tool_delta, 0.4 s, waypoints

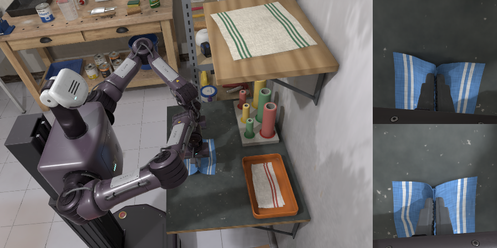R -75 1061 757, 0 100 0, -100 0 -2, 3. L -81 1064 917, 0 100 0, 100 0 2, 2. Base. Camera 1114, -9 72 68, 99 12 0

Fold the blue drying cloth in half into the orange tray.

R502502446500500500497 L498500444500500500498 B500500500
